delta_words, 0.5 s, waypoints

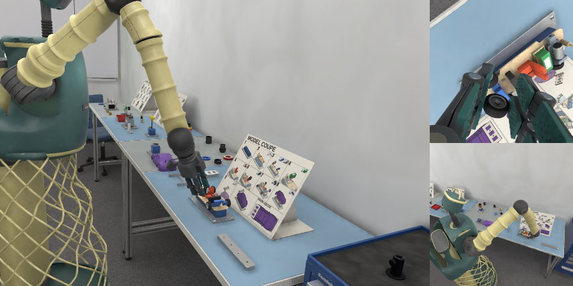R -27 496 1199, 30 87 39, 33 -48 82, 29. Base. Camera 1472, 1 26 97, 100 -6 0

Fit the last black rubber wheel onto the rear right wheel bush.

R left 33 down 7 away 67 tipnear 17 ccw 28 tipright 1 close 10 B500500500
